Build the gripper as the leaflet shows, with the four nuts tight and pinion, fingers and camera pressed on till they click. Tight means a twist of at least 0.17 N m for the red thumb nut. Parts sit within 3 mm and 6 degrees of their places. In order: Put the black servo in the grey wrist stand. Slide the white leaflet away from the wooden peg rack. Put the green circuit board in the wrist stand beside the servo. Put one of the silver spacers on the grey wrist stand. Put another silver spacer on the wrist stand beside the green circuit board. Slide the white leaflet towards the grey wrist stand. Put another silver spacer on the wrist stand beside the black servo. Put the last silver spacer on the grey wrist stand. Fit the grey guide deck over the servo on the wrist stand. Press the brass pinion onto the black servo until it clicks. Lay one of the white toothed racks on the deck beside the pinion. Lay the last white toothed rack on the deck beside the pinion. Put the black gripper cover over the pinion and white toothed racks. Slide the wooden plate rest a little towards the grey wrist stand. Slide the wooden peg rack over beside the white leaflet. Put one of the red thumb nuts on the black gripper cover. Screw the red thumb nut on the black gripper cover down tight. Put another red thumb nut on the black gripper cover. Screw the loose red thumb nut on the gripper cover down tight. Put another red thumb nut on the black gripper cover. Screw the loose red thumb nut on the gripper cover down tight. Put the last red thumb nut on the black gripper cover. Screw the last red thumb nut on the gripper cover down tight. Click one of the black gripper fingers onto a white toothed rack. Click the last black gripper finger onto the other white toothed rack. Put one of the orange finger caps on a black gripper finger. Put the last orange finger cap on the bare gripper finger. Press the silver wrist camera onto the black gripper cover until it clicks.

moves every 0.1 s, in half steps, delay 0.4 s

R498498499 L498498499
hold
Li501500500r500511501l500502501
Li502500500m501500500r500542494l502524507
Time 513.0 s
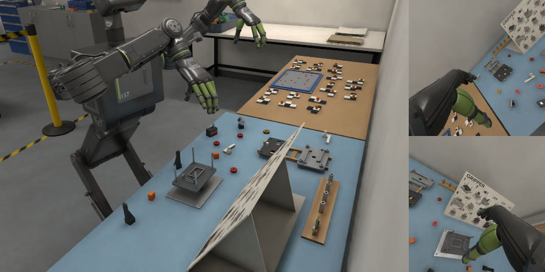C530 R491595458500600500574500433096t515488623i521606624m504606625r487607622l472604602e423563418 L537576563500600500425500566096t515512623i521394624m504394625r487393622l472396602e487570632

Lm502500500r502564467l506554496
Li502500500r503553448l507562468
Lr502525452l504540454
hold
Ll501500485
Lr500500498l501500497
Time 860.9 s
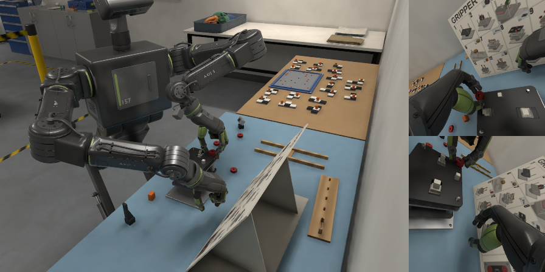C530 R497655413500600500585500553031t515524625i524570625m506569625r490540566l479539559e405592399 L500637457501600499400501499019t515470625i524436626m506435626r490460566l479461559e530563499

L499500504502540501500t502488497m500505498r500500497l501499497
L501500504500566500500r500500497l501499497
L501500503500588500500t500489497i499506498m500506498r500500497
L501500503500600500500t500487496i499507498m500506498r500500497l500500498
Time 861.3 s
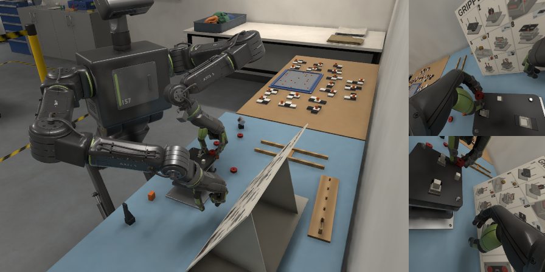C530 R497655413500600500585500553031t515524625i524570625m506569625r490540566l479539559e405592399 L500637457501600499400501496017t515469624i524437626m506437625r490460565l478461558e530564499

L501500503500602500500t500486496m500507498r500500497l500500498e547506603
L501500504500602500500t500485495i498507498l500500498
L501500504500604500500r500499497l500499498e532516613
L501500503500596500500l500499498
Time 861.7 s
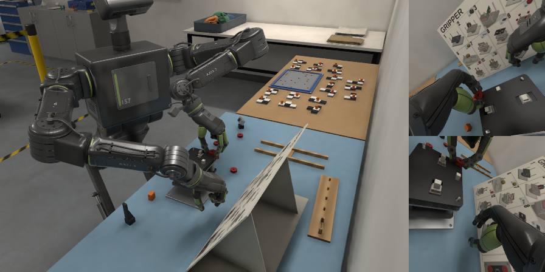C530 R497655413500600500585500553031t515524625i524570625m506569625r490540566l479539559e405592399 L500637457500600500413500549017t516469624i524437625m506437625r490460561l479460555e537564513

L501500503499584502500t499486496i499508498m500507497e509504570
L501500503501576503500
L501500503500568500500r499499499l500499499
L502500501499562502500
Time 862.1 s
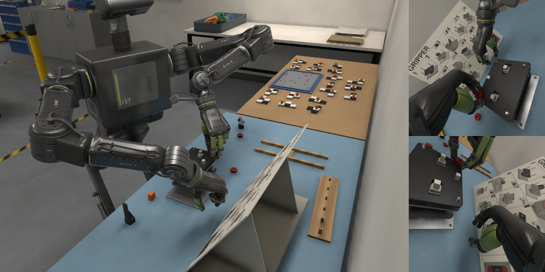C530 R497655413500600500585500553031t515524625i524570625m506569625r490540566l479539559e405592399 L500637457501600500472500596016t516468624i524437625m506437626r490460558l479459552e544566535

L502500501501558503500e506522506
L500500500502560501500r500498499e513556498
L500500500500568500500e516576490
L500500500499572502500e510580474
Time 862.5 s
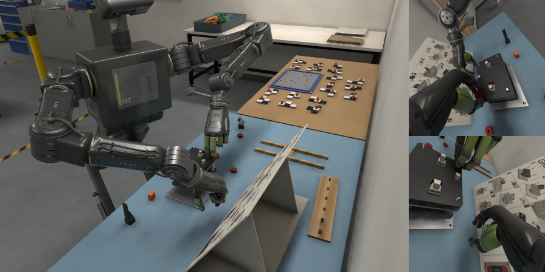C530 R497655413500600500585500553031t515524625i524570625m506569625r490540566l479539559e405592399 L500637457501600499528500596016t516468624i524437626m506437626r490459557l478458551e544564542

L500500500502580501500e505566458
L500500500502592501500
L500500500502590501500
L498500499502576501500
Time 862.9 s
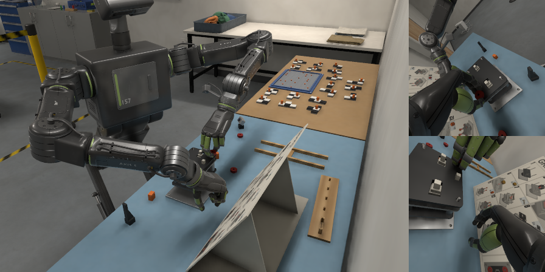C530 R497655413500600500585500553031t515524625i524570625m506569625r490540566l479539559e405592399 L501637457501600498569500572016t516468624i524437626m506437625r490457556l478458551e547578540

Re502502501 L498498499502550501500e488504450
L498498499502522501500
hold
hold
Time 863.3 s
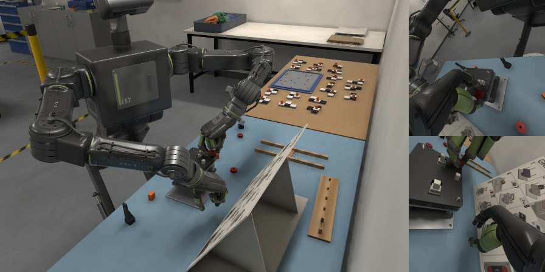C530 R497655413500600500585500553031t515524625i524570625m506569625r490540566l479539559e405592399 L501638457501600498599500516016t516468624i524437626m506436625r490457556l478458551e546585527

hold
Lt499493498i499504499m500504499
Lt500499500i500501500m500501500
L499498502t500502500i500498500m500498500
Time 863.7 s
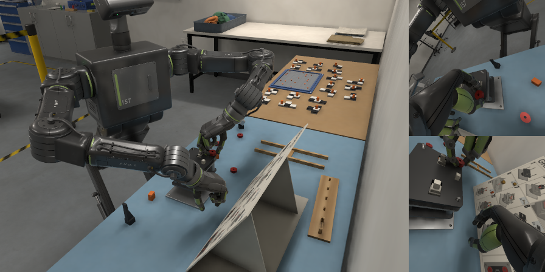C530 R497655413500600500585500553031t515524625i524570625m506569625r490540566l479539559e405592399 L501637457500600499600500500016t516468624i524437626m506437625r490457556l478458551e545585524

Lt500504500i500496500m500496500
Lt499506500i500494500m500494500r500501502l500501501
Li499495500m500495500r500504503l501503503
Li499498500m500498500r500501505l500501504
Lr500501504l500501503
Lr500498505l501501506
L497496501i500501500r500501505
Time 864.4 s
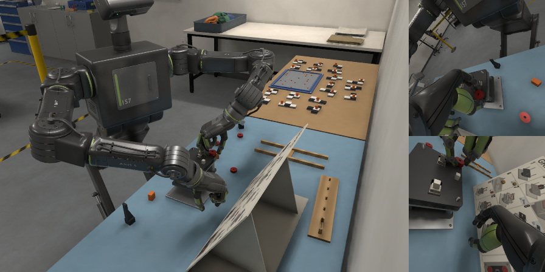C530 R497655413500600500585500553031t515524625i524570625m506569625r490540566l479539559e405592399 L501637457500600499600500500027t516473625i525431626m506431626r490457557l478459551e545585524

L497494501500486500500m500501500r500501505
L497492501500464500500
L497492501500438500500
L499494504500414500500e510482568
